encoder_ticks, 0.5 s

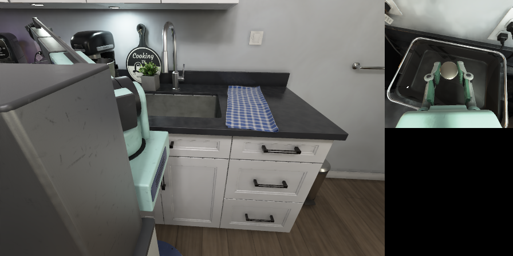R joints -46 98 243 243 -28 -56 37, 866 723 1138, 73 21 -65, 27 -96 0, 36. Torso joints 656. Base. Camera -344 -238 1314, 87 5 -50, 7 -100 1
1522,3169,243,243,1731,1407,2472,36,656,0,0,2048

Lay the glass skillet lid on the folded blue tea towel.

1451,3195,203,203,1688,1352,2530,26,656,0,0,2048
